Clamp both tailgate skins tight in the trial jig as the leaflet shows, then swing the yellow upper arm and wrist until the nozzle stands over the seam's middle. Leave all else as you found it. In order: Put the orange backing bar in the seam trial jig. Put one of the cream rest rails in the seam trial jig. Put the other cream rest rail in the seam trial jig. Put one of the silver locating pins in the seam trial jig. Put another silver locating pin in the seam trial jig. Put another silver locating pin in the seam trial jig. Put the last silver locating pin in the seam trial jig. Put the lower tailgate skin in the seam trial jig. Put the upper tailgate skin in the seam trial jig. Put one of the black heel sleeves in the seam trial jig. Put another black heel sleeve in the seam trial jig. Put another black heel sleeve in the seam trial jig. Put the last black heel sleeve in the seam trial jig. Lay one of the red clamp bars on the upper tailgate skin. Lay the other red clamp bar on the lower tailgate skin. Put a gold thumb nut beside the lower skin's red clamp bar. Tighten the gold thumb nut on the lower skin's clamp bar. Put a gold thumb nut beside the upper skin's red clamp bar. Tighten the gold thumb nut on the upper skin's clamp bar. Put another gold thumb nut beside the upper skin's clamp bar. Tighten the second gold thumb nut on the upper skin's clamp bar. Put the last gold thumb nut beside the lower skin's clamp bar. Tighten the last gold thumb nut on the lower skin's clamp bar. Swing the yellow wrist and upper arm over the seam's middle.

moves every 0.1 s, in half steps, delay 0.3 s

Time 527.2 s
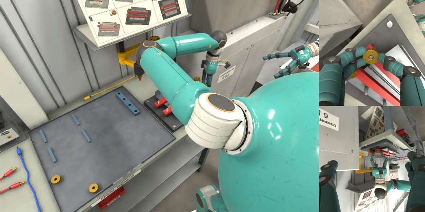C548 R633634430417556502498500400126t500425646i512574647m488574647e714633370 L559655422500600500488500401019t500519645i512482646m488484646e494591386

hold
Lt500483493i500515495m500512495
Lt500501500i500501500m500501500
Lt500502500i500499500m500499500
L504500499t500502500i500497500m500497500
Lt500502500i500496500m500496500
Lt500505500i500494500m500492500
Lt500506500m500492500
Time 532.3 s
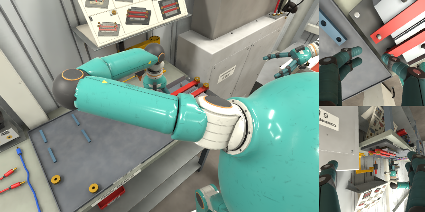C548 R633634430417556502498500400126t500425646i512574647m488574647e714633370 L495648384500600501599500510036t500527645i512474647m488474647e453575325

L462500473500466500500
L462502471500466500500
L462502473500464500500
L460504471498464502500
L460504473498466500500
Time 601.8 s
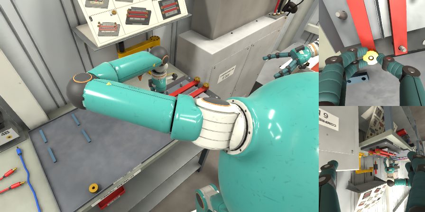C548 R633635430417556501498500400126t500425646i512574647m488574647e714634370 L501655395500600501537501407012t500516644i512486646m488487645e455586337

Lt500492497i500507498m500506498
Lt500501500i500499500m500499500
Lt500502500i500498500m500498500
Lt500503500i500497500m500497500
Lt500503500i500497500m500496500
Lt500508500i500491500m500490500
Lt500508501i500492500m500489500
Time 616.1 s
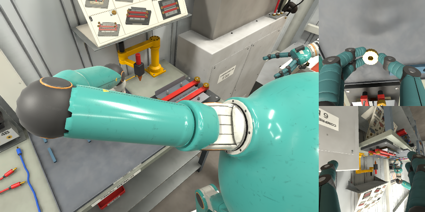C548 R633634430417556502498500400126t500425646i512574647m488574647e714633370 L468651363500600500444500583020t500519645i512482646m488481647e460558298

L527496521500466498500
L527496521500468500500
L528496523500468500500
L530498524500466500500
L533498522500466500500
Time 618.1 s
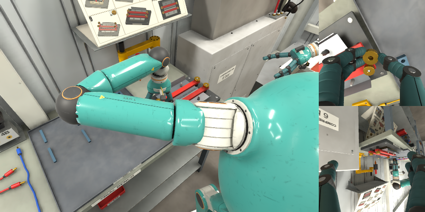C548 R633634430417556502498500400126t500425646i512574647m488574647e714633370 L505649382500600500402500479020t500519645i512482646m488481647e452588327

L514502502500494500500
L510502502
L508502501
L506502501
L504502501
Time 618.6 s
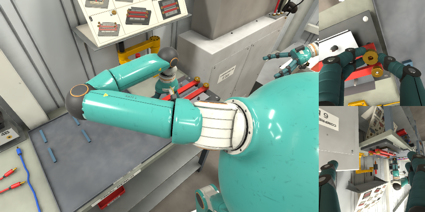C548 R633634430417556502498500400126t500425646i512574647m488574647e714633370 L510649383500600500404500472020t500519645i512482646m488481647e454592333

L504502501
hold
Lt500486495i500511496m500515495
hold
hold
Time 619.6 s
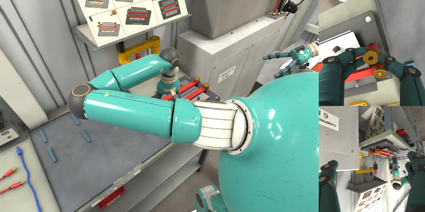C548 R633634430417556502498500400126t500425646i512574647m488574647e714633370 L511650383500600500404500472020t500519645i512482646m488481646e454593334

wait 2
L500502500
L500504498
hold
L502502500
hold
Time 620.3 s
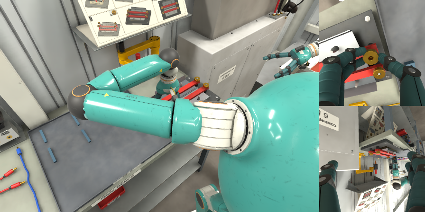C548 R633634430417556502498500400126t500425646i512574647m488574647e714633370 L510651383500600500404500472020t500519645i512482646m488481646e454593334

hold
L500502500
hold
L500504498
L500504500
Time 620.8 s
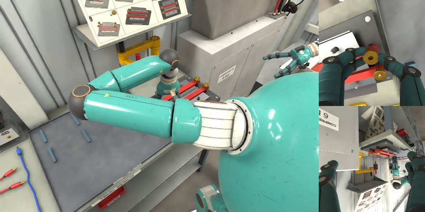C548 R633634430417556502498500400126t500425646i512574647m488574647e714633370 L511652383500600500404500472020t500519645i512482646m488481646e454594334

L500504500
L500504500
L498504500
hold
L500502500
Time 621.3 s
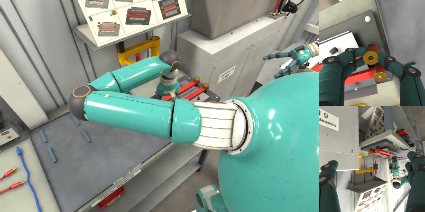C548 R633634430417556502498500400126t500425646i512574647m488574647e714633370 L511653383500600500404500472020t500519645i512482646m488481646e454594334

L500504498
hold
hold
L500502500500518500500
L500502500500538500500
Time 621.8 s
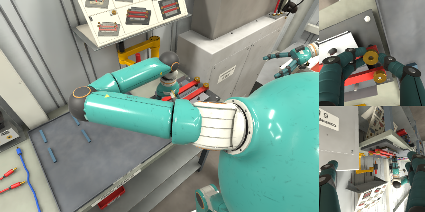C548 R633634430417556502498500400126t500425646i512574647m488574647e714633370 L510653383500600500404500472020t500519645i512482646m488481646e454595334

L500502498500558500500
L500502498498574500500e500494502
L500502500498582500500
L500502500500584500500
L500502500500584500500
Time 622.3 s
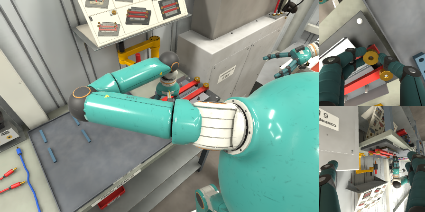C548 R633634430417556502498500400126t500425646i512574647m488574647e714633370 L510654383501600500401501513020t500519645i512482646m488481646e454594334

L502502500500582500500
L502502500500582500500
L502502500500582500500
L502502500500582500500
L502502500500584500500e501494504
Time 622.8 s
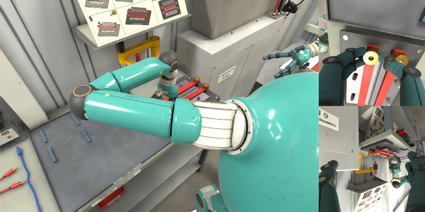C548 R633634430417556502498500400126t500425646i512574647m488574647e714633370 L511654384500600500439500579020t500519645i512482645m488482646e454594334

L500502500500584500500
L500500500500582500500
L500502500500582500500
L500502500500582500500
L500502500500584500500
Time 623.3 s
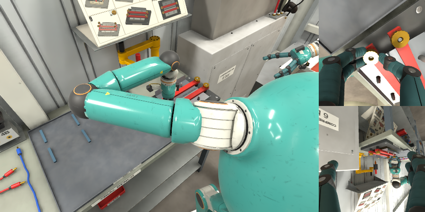C548 R633634430417556502498500400126t500425646i512574647m488574647e714633370 L511654384500600500512500599020t500520645i512482645m488482646e454593335

L502502500500582500500
L500502500500582500500
L500502500502584500500e500492500
L500502500502584500500e500492500
L500502500500582500500e500496500
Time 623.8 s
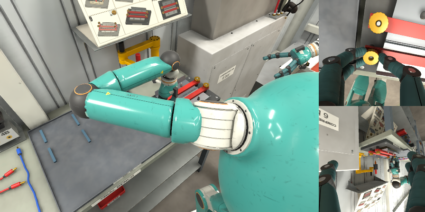C548 R633634430417556502498500400126t500425646i512574647m488574647e714633370 L511654384500600499578500562020t500519645i512482645m488482646e454594335

L500502500500582500500e500498500
L500504500500584500500e500498498
L500504498500582500500e500498498
L500504500500582500500
L500502500500582500500
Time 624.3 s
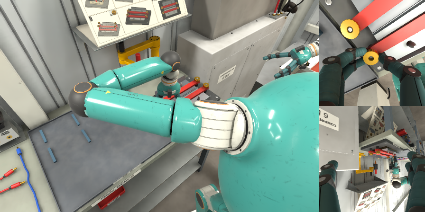C548 R633634430417556502498500400126t500425646i512574647m488574647e714633370 L511654383500600500599500488020t500519645i512482645m488482646e454592335

L500504500500584500500
L500504498500584500500t500485494i500509497
L498502498500582500500
L498504500500582500500
L498504500500584500500
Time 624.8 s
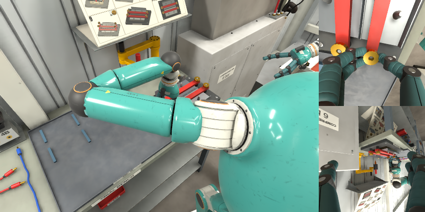C548 R633634430417556502498500400126t500425646i512574647m488574647e714633369 L511654383500600500562500422020t500519645i512482645m488482646e454592335

L498504500500582498500
L498504500500582498500e499492496
L498504500500582500500
L498504500500580500500
L498504500500566500500
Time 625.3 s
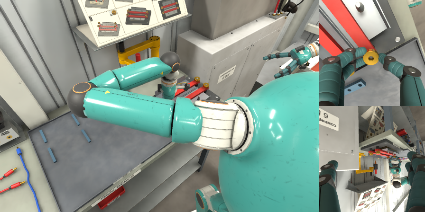C548 R633634430417556502498500400126t500425646i512574647m488574647e714633370 L511654383501600500490501401020t500519645i512482645m488482646e454591334

L498504500500548500500
L498504500500524500500
hold
hold
L500504500498500500500t500488496i500507498m500511496
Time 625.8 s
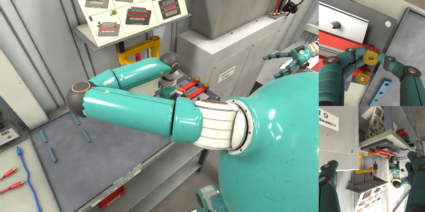C548 R633634430417556502498500400126t500425646i512574647m488574647e714633370 L511654383501600501441501419020t500519645i512482645m488482646e454591334

Lt500496499i500502500m500504499
Lt500501500i500499500m500499500
Lt500502500i500498500m500498500
Lt500503500i500497500m500497500
Lt500504500i500496500m500496500
Lt500506500i500493500m500494500
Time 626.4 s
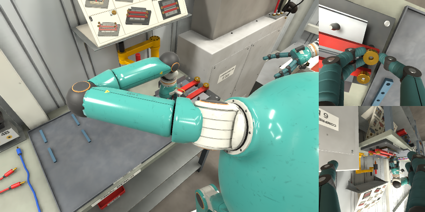C548 R633634430417556502498500400126t500425646i512574647m488574647e714633370 L511654383501600500440500420024t500521645i512481646m488480647e454591334

Lt500504500i500495501
Lm500497500
Lt500501500
hold
hold
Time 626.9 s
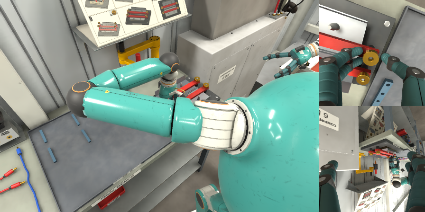C548 R633634430417556502498500400126t500425646i512574647m488574647e714633370 L511654383501600500441500419036t500527646i512474647m488474647e454591334

L498500500500480500500
L498500500500454500500
L500498500500428500500
L500498502500410502500
L500498500500402502500e501498504
L502500500500402500500e500496502
L502498500502402500500
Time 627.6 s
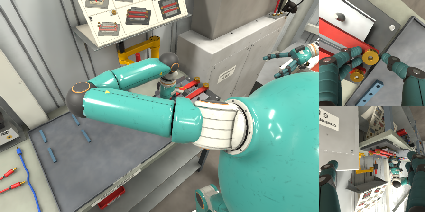C548 R633634430417556502498500400126t500425646i512574647m488574647e714633370 L510654383500600500487500401036t500527646i512474647m488474647e454592334

L500500500500400500500
L500500500500400500500
L500500502500398500500
L502498502500398500500
L502498500500400500500e502498502
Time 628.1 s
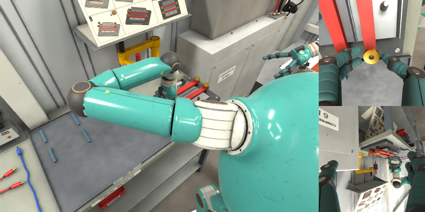C548 R633634430417556502498500400126t500425646i512574647m488574647e714633370 L510654383500600500565500424036t500527646i512474647m488474647e454592335

L500498500500402500500e500496500
L500498500500402500500e500498500
L500500500500400500500
L500498500500400500500
L500500498500400500500
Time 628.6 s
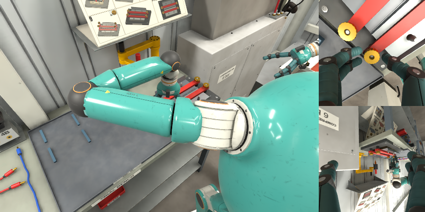C548 R633634430417556502498500400126t500425646i512574647m488574647e714633370 L511654383500600500600500508036t500527646i512474647m488474647e454592335

L500498498500400500500
L500500500500400500500
L500500500500400500500e500496500
L500500500500398500500
L500500500500398500500
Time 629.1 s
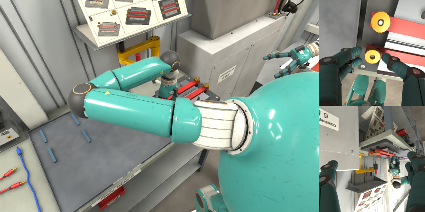C548 R633634430417556502498500400126t500425646i512574647m488574647e714633370 L511653383500600500552500585036t500527646i512474647m488474647e454593334

L500502500500400500500
L500500500500402500500
L500500500500402500500
L500500500500400500500e498496498
L500500500500400500500
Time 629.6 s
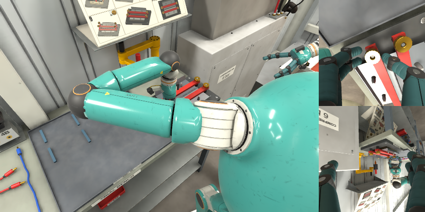C548 R633634430417556502498500400126t500425646i512574647m488574647e714633370 L511653383500600500452500588036t500527646i512474647m488474647e454593334

L500500500500400500500
L500502500500400500500
L500500500500402500500
L500498500500422500500
L498500500500444500500
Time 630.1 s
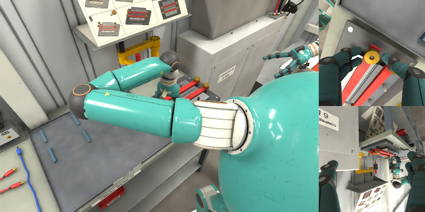C548 R633634430417556502498500400126t500425646i512574647m488574647e714633369 L511653383500600500402500522036t500527646i512474647m488474647e454594334

L498500500500470500500
L500500500500490500500
L500500500
hold
Lt500496500i500505500m500504500
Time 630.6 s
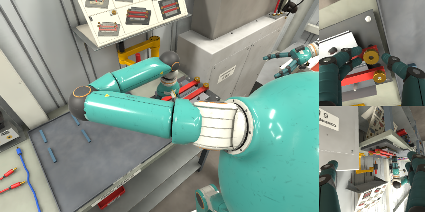C548 R633634430417556502498500400126t500425646i512574647m488574647e714633369 L511653383500600500405500469036t500527646i512474647m488474647e454594334

L500502502t500495500m500505500
L501502504t500495500i500505500
Lt500495500i500505500m500505500
Lt500495500i500505500m500505500
Lt500500499i500505500m500505500
Lt500501500i500501500m500505500
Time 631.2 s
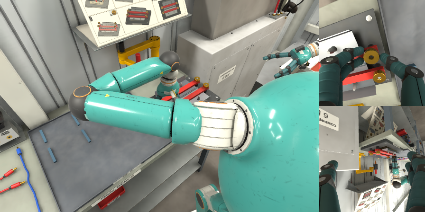C548 R633634430417556502498500400126t500425646i512574647m488574647e714633369 L511654384500600500405500469027t500523646i512479647m488478647e454595334

Lt500496499i500503499m500502500
L500502500t500488497i500507498m500505498
L500502500500504500500t500485495i500509497m500507497
L500500500500520500500
L502500500500542500500i500510496m500508497e500492502
L502500502500570500500
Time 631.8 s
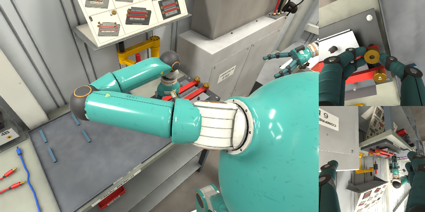C548 R633634430417556502498500400126t500425646i512574647m488574647e714633369 L511654384500600500405500469022t500521646i512482647m488482647e454595334

L502500502500592500500t500486495
L502500500500600500500t500485494i500511496m500509497
L502500500500600500500t500483494i500513496m500510497
L502500500500600500500m500511496
L502500500500600500500
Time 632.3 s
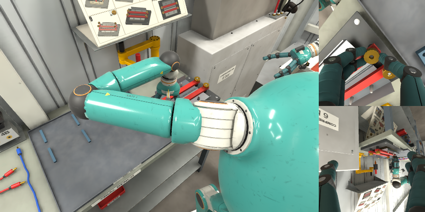C548 R633634430417556502498500400126t500425646i512574647m488574647e714633370 L511654384500600500404500527021t500520645i512482646m488483646e454594335

L500500500500600500500e500492500
L500502500500602500500e498492500
L500500500500600500500e500496502
L500500500500600500500e500498502
L500500502500602500500
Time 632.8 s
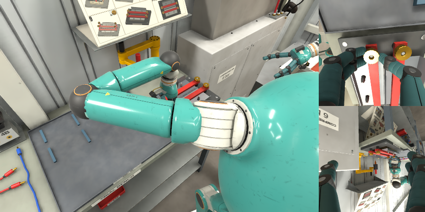C548 R633634430417556502498500400126t500425646i512574647m488574647e714633370 L511654384500600500466500594020t500520645i512482647m488483646e454593335

L500500502500602500500
L498500502500600500500
L498500502500600500500
L500500502500600500500
L499502504500600500500
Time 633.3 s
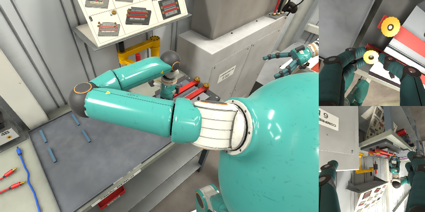C548 R633634430417556502498500400126t500425646i512574647m488574647e714633370 L511654383500600499557500582020t500520645i512481647m488482646e454593336

L499502504500600500500e500492500
L499500504500600498500
L499502504500602498500
L499502504502600500500
L499500504502600500500
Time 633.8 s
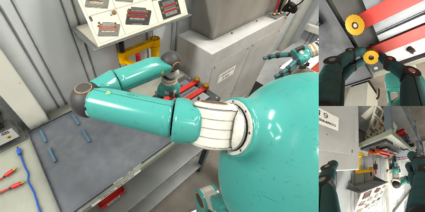C548 R633634430417556502498500400126t500425646i512574647m488574647e714633369 L511654383499600499600501502020t500520645i512482647m488482646e454592336

L499500504500600500500
L501500504500600500500
L501502504500600498500
L501500504500602498500e498492500
L501500504502602500500
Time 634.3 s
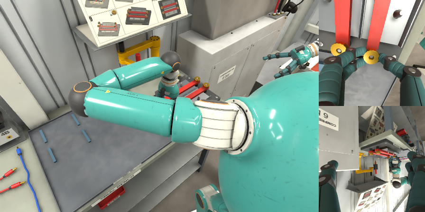C548 R633634430417556502498500400126t500425646i512574647m488574647e714633369 L511654383499600499560500420020t500520645i512482647m488483646e454592335

L502500502502600500500
L502500502500598498500
L504502503500580500500
L504502503500558500500
L502502502500530500500
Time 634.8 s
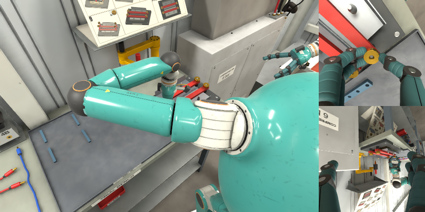C548 R633634430417556502498500400126t500425646i512574647m488574647e714633370 L510654383499600500470500405020t500520646i512482647m488483646e454591335

L502502502500510498500
hold
hold
Lt500487495i500510496m500508497
Lt500496499i500504499m500503499
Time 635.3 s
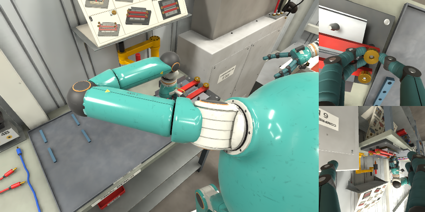C548 R633634430417556502498500400126t500425646i512574647m488574647e714633370 L510654384500600500438500422021t500521646i512482647m488483646e454591335

Lt500501500i500499500m500499500
Lt500502500i500497500m500498500
Lt500502500i500496500m500496500
Lt500503500i500495500m500495500
Lt500505499i500493500m500493500
Lt500505499i500495500
Lt500502500
hold
